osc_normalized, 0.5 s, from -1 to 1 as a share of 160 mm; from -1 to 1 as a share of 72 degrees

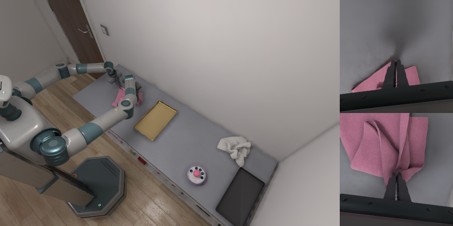R 740 10 39, 8 0 -100, 100 -3 8, 5. L 738 227 54, 14 -1 -99, 99 -4 14, 4. Base. Camera 171 -857 1283, 42 37 -83, 64 -77 -1

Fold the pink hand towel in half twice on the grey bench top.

[0.069, -0.088, 0.211, 0.000, 0.000, 0.000, 0.93, -0.368, 0.117, 0.001, 0.003, 0.042, -0.003, 0.96, 0.000, 0.000, 0.000]
